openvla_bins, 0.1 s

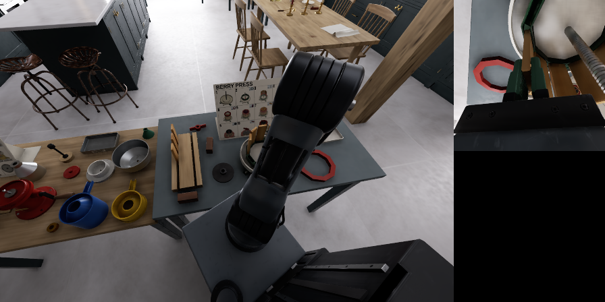R 245 -7 723, 0 57 82, -74 -55 38, 9. Base. Camera 1522, 0 -57 -82

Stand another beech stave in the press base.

128 129 129 128 128 128 1 128 128 128
